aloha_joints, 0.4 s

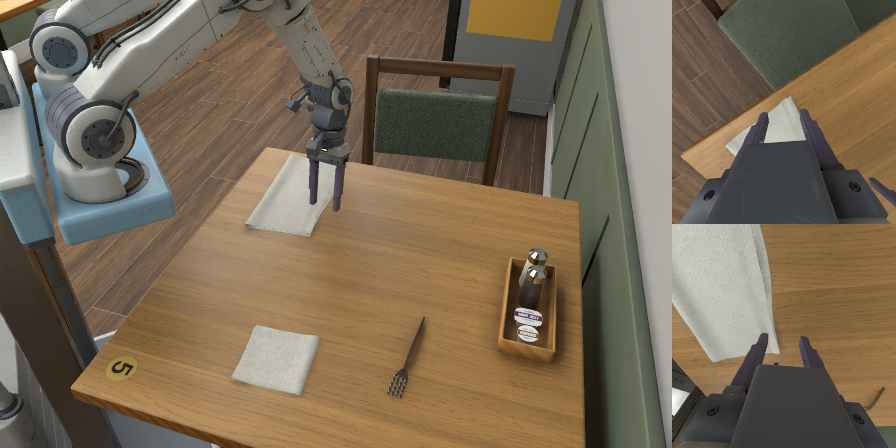R joints -10 54 99 -10 37 -17, 692 -136 53, -14 -13 -98, 58 -81 2, 46. L joints -11 58 86 10 24 21, 814 61 57, 19 -11 -98, 31 -94 17, 46. Torso joints 717. Camera 269 -1019 778, 35 69 -63, 89 -45 0
[-0.197, 1.015, 1.504, 0.180, 0.417, 0.370, 0.57, -0.178, 0.937, 1.722, -0.169, 0.650, -0.301, 0.57, 0.717]

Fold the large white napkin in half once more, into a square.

[-0.130, 0.914, 1.788, 0.667, 0.205, -0.657, 0.57, -0.265, 1.005, 1.511, -0.043, 0.744, 0.177, 0.57, 0.717]
